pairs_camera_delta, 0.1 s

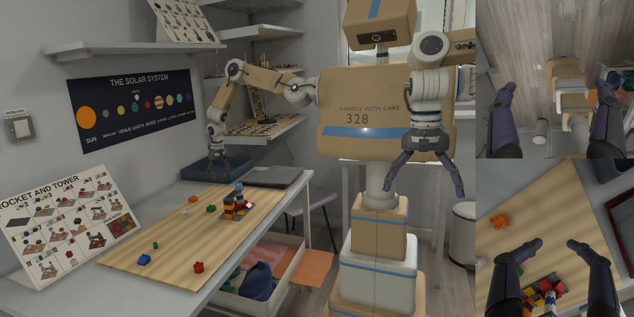R -87 84 1528, 4 92 39, 87 -22 45, 39, tips 0 -28 146, 0 28 147. L 426 70 746, 10 96 27, -88 -5 48, 126, tips 0 75 146, 0 -74 147. Base. Camera 591, -10 -96 -27

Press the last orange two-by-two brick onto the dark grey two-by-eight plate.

R: position x=-26 y=+9 z=+58 rotation rx=+0.3 ry=-16.0 rz=-2.3 grip=+1 thumb thumb_x=+0 thumb_y=+0 thumb_z=+0 index index_x=+0 index_y=-1 index_z=+0 | L: position x=+0 y=+0 z=+0 rotation rx=+0.1 ry=+0.0 rz=-0.1
